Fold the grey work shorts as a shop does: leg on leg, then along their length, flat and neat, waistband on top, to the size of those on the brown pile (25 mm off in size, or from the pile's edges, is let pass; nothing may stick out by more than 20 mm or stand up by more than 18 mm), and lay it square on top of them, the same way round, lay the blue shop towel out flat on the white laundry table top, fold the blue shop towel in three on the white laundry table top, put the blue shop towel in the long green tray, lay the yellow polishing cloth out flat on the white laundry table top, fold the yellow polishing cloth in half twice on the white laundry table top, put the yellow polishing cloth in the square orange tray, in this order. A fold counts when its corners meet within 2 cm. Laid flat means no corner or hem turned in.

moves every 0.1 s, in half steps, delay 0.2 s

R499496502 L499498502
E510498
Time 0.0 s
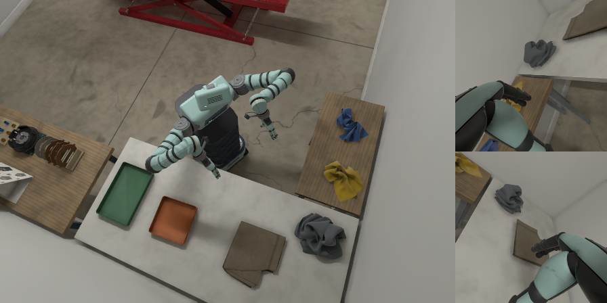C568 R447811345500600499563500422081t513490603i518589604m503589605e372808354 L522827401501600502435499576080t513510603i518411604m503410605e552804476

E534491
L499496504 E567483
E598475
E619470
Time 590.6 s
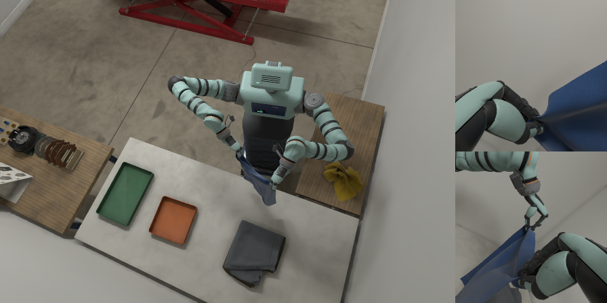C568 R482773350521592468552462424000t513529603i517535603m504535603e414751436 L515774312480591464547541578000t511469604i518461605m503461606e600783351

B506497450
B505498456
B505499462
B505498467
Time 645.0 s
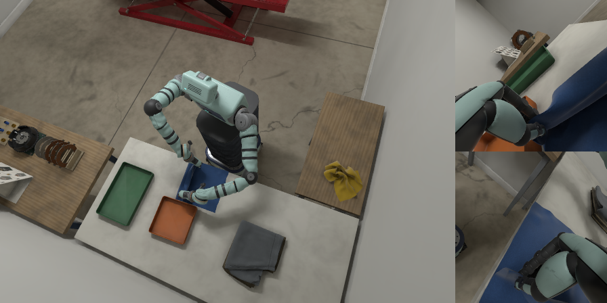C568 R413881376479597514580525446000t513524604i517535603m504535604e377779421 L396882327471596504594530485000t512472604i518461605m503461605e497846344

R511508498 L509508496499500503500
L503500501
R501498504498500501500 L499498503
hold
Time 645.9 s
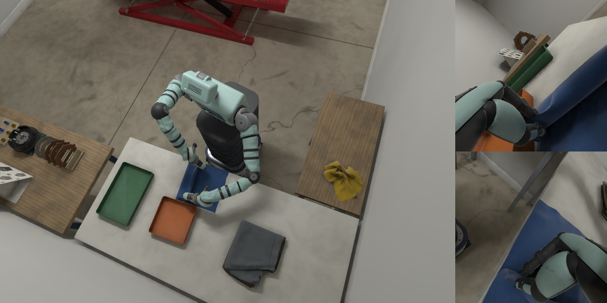C568 R417885374474595516579531446000t513524604i517535603m504535604e384781417 L399887326467594505593533486000t512472604i518461604m503461605e500850346

hold
hold
R499498503
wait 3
R504496502 L504496502
R506494501t503526489i498489493m501497496 L506494501t504472487i498514492m501507495
R508494502t500508498i501511503m499516503 L507494500t502492497i500494501m500489501
R508496502t499489501i502529503m499530502 L510494501t501514501i500475502m500476501
R507496500t499483501i501529502 L510496501t500520500i500471500m501472500
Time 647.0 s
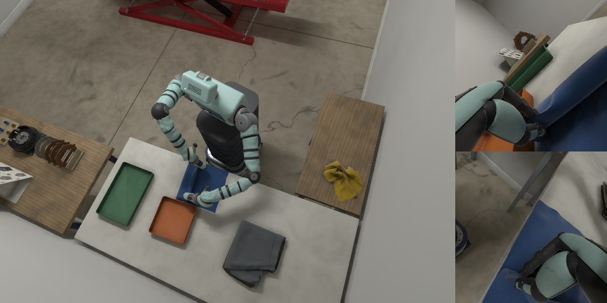C568 R417885374474595516579531446000t513524604i517535603m503536604e385781417 L400886325467594504593533485000t512472604i518461605m503461605e501850346

R507496500t500481501i499521500m501519499 L507496500t500522501i500477499m501480499
Rt500490500i499512499m501510499 Lt500511500m501490499
Rt500497500m501505499 Li500497500
Ri500503500
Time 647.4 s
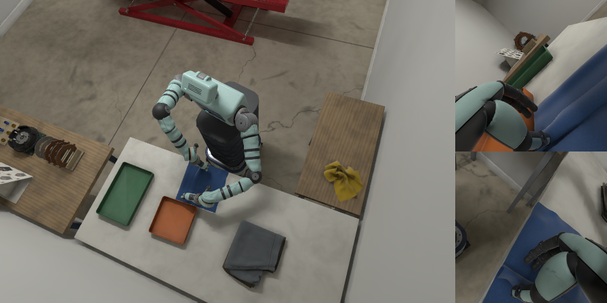C568 R419885374474595516579531447040t513512604i518564606m502565606e386781417 L402886325467594505593533486041t513487605i518434606m503434606e502850346

hold
hold
hold
R493494500497500495500 L499494510498500494500
R486492497492500488500 L495492518497502485500
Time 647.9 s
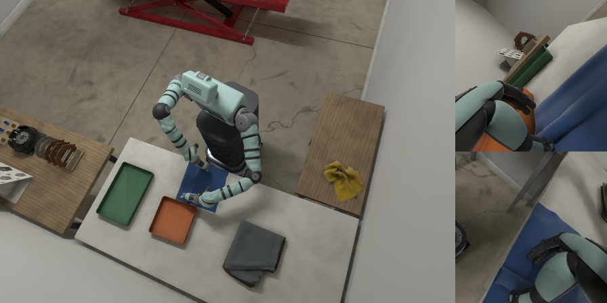C568 R419885374474595516579531446048t513509604i518570605m503570605e386781417 L402886325467594505593533485048t513492605i518431606m504431605e502850346

R480492494489498483500 L492492524496502479500
R476492492489498479500 L493490526495502474500
R478494493487498477500 L492490524496502472500
R484496494485498477500 L491492523495502470500
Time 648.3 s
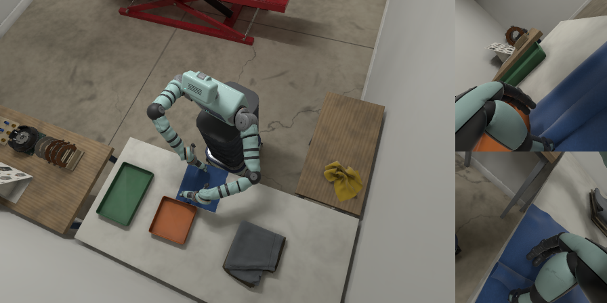C568 R416884372484598510582519446048t513509604i518570605m503570605e378783418 L401885328479598502596521484048t513491605i518431606m504431605e500846344

R485496495485498477500 L492494520495502470500
R486496497486498478500 L494496516496502472500
R490498499487498480500 L495496511495502474500
R494500502488498482500 L496498505495502477500
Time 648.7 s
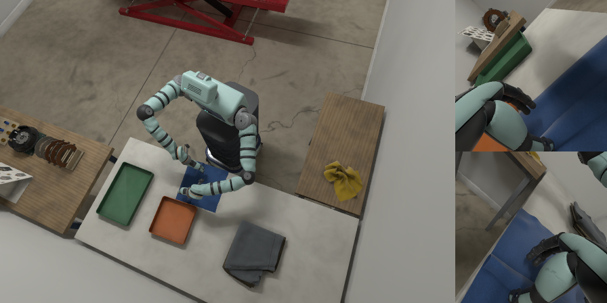C568 R413884370501600499584499446048t513509604i518570605m503570605e361791422 L400885332501600499598499482048t513491605i518431606m504431605e493838342

R497508502492500488500 L499508503
R499518503 L501516504499500496500
R503520501 L502518503
R503514501 L501514502
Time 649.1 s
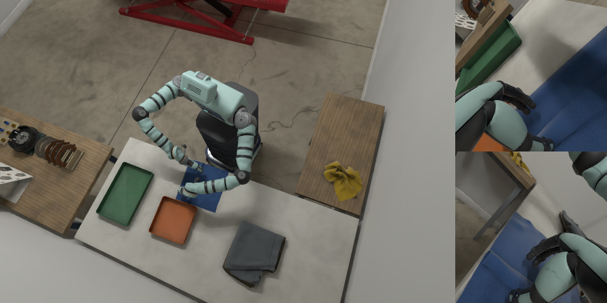C568 R411886370511599492584486447048t513509604i518570605m503570605e350800426 L400886333514599496597485481048t513491605i518431606m504431605e487834342

L499506503
hold
hold
hold
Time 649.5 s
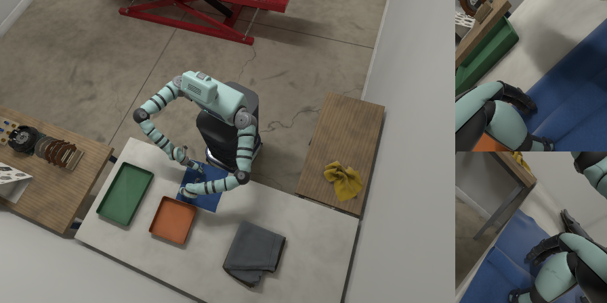C568 R412889369511599492584486447048t513509604i518570605m503570605e350803425 L400889333514599496597485481048t513491605i518431606m504431605e486836342

R506498501 L507496500
R512498497 L512496497
R518498495 L518496495
R523496495 L524496494
R526496495 L529494493
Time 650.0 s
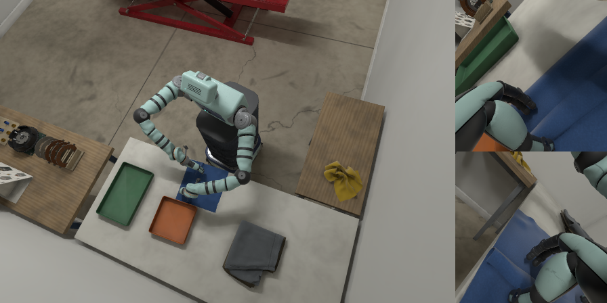C568 R413889369511599492584486447048t513509604i518570605m503570605e351803424 L401889332514599496597485481048t513491605i518431606m504431605e487836342

R526496495 L529494493
R523496495 L529496490
R523496495 L529496490e518494498
R523496492 L528496491
